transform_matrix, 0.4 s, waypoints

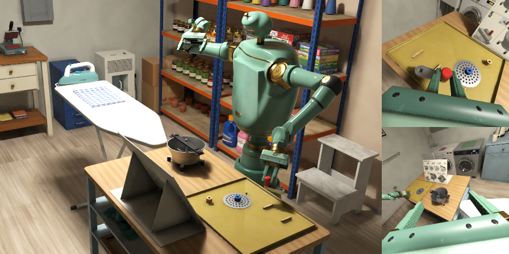R 411 -90 452, 58 67 -46, 73 -68 -7, 110. L 363 656 97, 58 50 -64, 66 -75 0, 23. Base. Camera 1264 1940 967, -37 -84 -39, -92 38 4
right matrix: 0.359 0.728 0.584 0.411 0.291 -0.682 0.671 -0.090 0.887 -0.071 -0.456 0.452; gripper: 0.110
left matrix: 0.485 0.657 0.577 0.363 0.420 -0.754 0.505 0.656 0.767 -0.003 -0.642 0.097; gripper: 0.023
base: 0.000 0.000 0.000

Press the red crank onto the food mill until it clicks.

left matrix: 0.501 0.626 0.597 0.382 0.400 -0.780 0.482 0.615 0.767 -0.002 -0.641 0.117; gripper: 0.013
